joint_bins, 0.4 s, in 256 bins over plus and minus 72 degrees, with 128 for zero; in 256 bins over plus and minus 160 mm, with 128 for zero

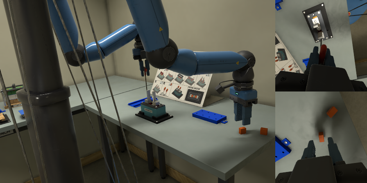R joints 27 8 76 0 -84 6, 435 -394 858, 0 0 -100, -54 -84 0, 34. L joints -26 3 110 0 -113 -103, 405 53 1016, 0 0 -100, -77 64 0, 16. Torso joints 843. Base. Camera -410 -699 1238, 68 68 -27, 68 -72 -10

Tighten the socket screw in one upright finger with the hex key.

128 128 128 128 128 128 92 128 128 128 128 128 204 24 128 128 128 128
